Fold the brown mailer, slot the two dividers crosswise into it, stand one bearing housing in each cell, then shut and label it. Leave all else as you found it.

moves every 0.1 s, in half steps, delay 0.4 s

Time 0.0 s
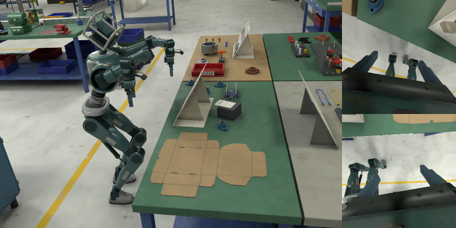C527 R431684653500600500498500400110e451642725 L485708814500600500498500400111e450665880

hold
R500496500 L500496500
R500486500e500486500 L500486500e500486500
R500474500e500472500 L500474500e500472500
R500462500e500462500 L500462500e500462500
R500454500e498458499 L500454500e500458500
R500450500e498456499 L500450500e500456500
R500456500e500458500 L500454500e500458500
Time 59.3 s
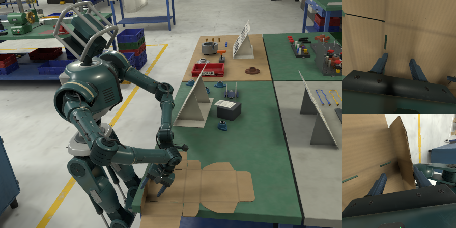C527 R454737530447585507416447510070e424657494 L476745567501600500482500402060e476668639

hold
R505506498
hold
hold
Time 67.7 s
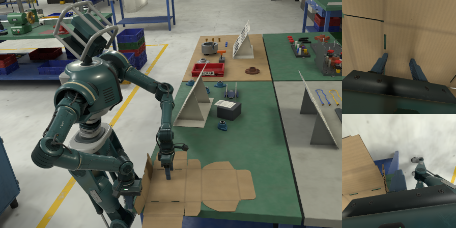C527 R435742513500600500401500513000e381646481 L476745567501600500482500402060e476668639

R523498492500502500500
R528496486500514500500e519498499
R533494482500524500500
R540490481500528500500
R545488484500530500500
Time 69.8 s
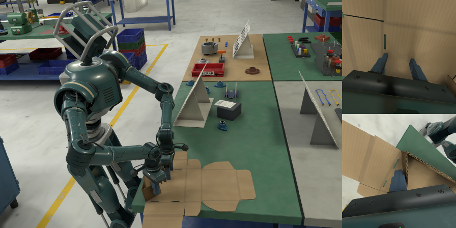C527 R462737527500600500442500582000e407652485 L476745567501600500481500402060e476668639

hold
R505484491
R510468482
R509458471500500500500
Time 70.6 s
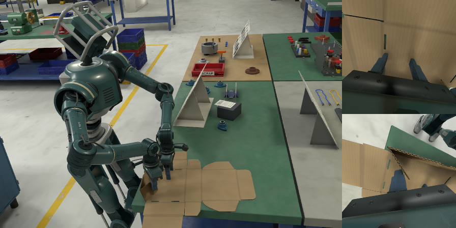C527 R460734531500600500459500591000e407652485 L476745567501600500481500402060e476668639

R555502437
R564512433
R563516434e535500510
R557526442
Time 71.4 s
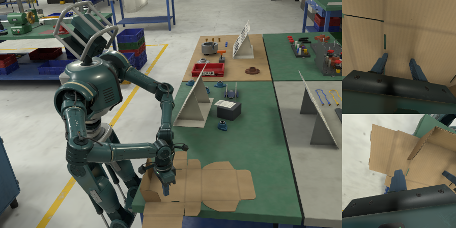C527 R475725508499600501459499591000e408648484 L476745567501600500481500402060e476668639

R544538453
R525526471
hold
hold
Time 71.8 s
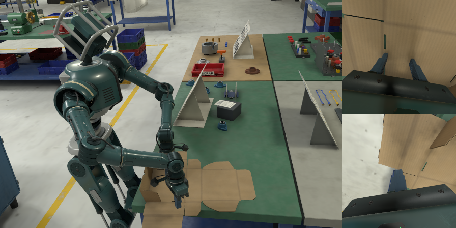C527 R487733497499600501459499591000e417652489 L476745567501600500481500402060e476668639

hold
R503500499e499498497 Le499510502
hold
R501500498e497504496 L498514504e501514503
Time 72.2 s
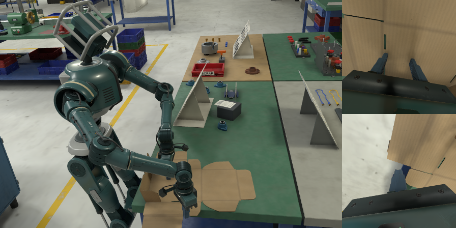C527 R493738491499600501459499591000e423655493 L476745567501600500481500402060e476668639

Re494510494 Le502518505
Re492514493 Le506520506
Re493516492 Le506522506
Re492518493 Le506524506
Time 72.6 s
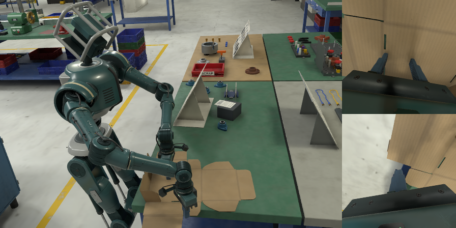C527 R493738491500600500458500591000e423655492 L476745567501600500481500402060e476668639

Re492520493 Le508524507
Re492522493 Le508526507
Re492524493 Le506528506
Re494522494 Le506526506
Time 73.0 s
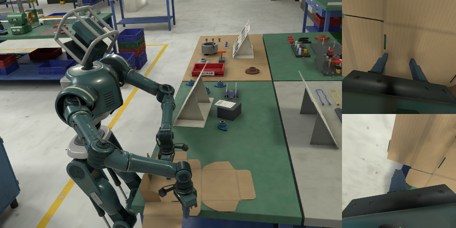C527 R493738491500600500459500591000e422658491 L476745567501600500481500402060e478671640

Re494522494 Le506524506
Re496520495 Le504522505
Re496516498 Le503520504
R502502501e498512499 L498516504e501516503
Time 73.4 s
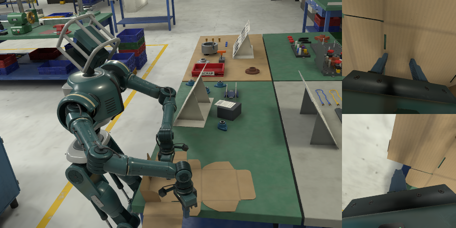C527 R493738491500600500459500591000e420663489 L476745567501600500481500402060e480676641

Le501512503
hold
hold
R501504498500498500500 L498512504
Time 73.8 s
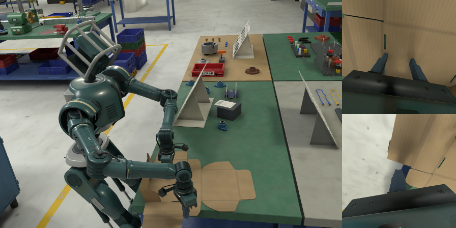C527 R493738491500600500459500591000e419667489 L476745567501600500481500402060e481679642

R501510498500488500500 L497498505
R500516500500476500500 L496484507501500498500
R499516502500470500500 L484482505499500486500
R499514502500470500500 L467490502498500471500
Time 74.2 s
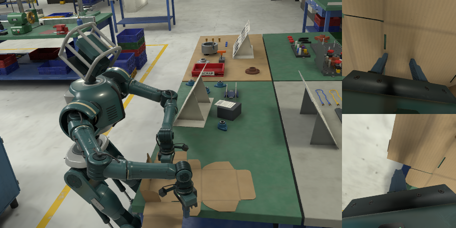C527 R493738491500600500459500591000e419668489 L476745567501600500481500402060e481680642

R500516500500470500500 L458498502497500464500
R500516500500470500500 L460498503495500463500
R499516502500470500500 L461498504495500463500
R499516502500470500500 L465498501498500467500
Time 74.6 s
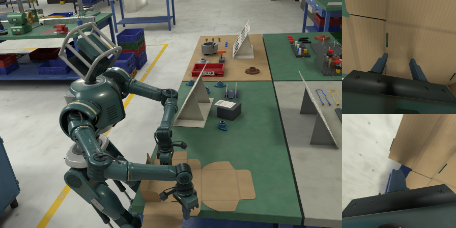C527 R493740491500600500445500584000e419669489 L475742568505600500481501402060e482678642

R499516502500470500500 L479502500499500481500
R500516500500470500500 L493508501498500495500
R500516500500470500500 L499514502
R499514502500472500500 L500512500
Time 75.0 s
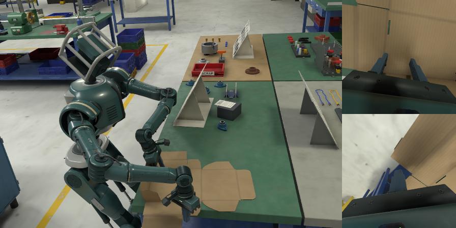C527 R492743491500600500427500569000e420671489 L466742569532595497482503402060e480675637

R500508500500482500500 L501508498
hold
hold
R493502501
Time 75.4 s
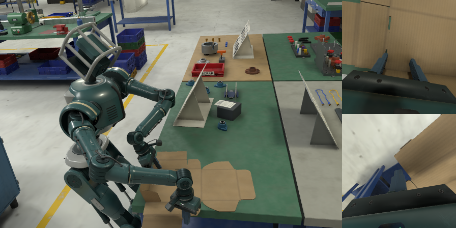C527 R492747491499600500413499550000e420672490 L463743569540591496482503402060e479675634

R486500501
R483500498500498500500
R482500495500494500500
R481502494500492500500
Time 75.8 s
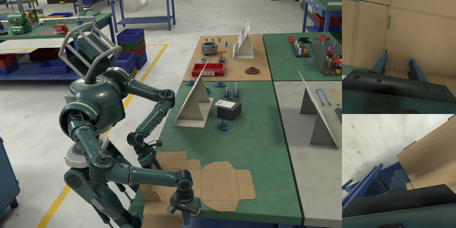C527 R492748491499600500410499543000e420673490 L463744569540591496482503402060e479675634

R480502496500494500500
R480502496500494500500
R481502497500492500500
R480500496502492501500
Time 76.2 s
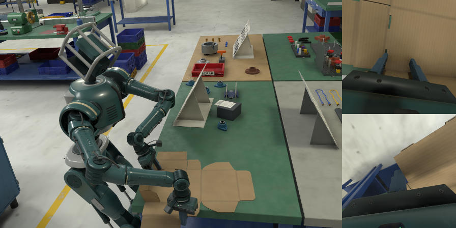C527 R489748491500600500409500541000e417672488 L463744569540591495482503402060e479675634

R479500497502492501500
R477502496500494500500
R479504497500494500500
R488502498
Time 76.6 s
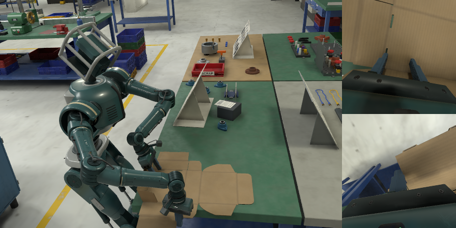C527 R485748490500600500407500536000e413671486 L463744569540591495482503402060e479675634

hold
hold
R510502494509502496500 L501506498
R519502490516502491500 L501508498
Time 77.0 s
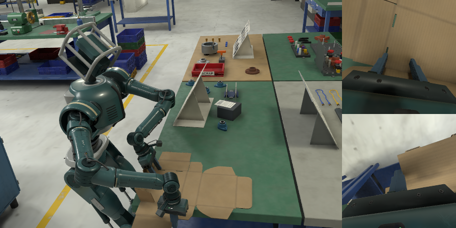C527 R480748489500600500405500531000e408671485 L463744569540592495482503402060e479675634

R523500487520502488500 L501510498
R522500489521504487500 L502512501
R526502494524504486500
R530504496525504484500
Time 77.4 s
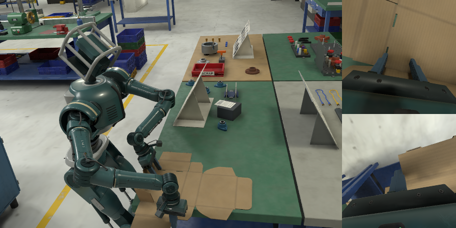C527 R480748488501600503405500531000e408671484 L463744569540591495482503402060e479675634

R530506499525504484500
R530504496525506484500
R529504498527506485500
R529504498527504485500
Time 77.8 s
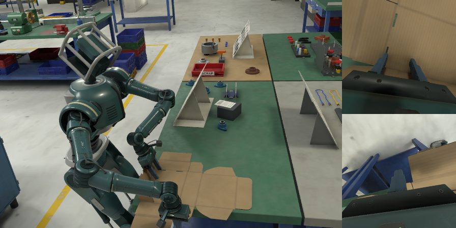C527 R485748486511597519406504534000e408673485 L463744569540591495482502402060e479675634

R530502499525504484500
R532502499525504484500
R530502499527504485500
R530504503527504485500
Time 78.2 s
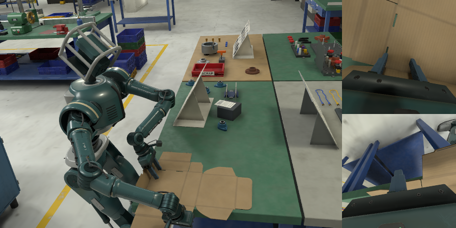C527 R492749486524590537408509539000e410677486 L463744569540591495482502402060e479675634

R533504516523504487500
R534506530521504491500
R538504535521504491500
R539504537520504493500
